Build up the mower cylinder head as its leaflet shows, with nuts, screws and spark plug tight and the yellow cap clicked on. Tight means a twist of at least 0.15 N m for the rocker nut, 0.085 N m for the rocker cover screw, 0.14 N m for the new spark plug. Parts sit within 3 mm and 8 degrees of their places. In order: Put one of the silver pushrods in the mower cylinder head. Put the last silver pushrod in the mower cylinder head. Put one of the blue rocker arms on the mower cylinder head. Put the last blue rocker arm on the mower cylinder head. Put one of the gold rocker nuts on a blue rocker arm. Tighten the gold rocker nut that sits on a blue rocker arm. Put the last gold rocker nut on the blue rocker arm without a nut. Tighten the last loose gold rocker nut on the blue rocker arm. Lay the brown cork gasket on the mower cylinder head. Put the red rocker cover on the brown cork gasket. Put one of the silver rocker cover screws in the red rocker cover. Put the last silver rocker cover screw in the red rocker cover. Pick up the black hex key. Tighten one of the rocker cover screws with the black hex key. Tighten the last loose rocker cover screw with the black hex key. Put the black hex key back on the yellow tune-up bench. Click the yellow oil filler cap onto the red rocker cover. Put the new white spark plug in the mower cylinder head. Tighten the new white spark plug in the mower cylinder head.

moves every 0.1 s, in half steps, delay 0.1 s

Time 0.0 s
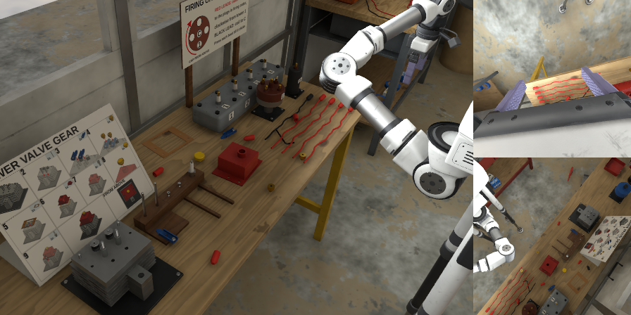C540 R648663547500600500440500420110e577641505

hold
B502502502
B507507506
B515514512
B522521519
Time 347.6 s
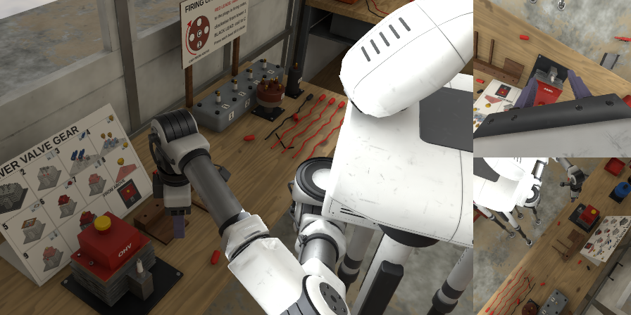C540 R480670395500600501511501401060e533637326

done
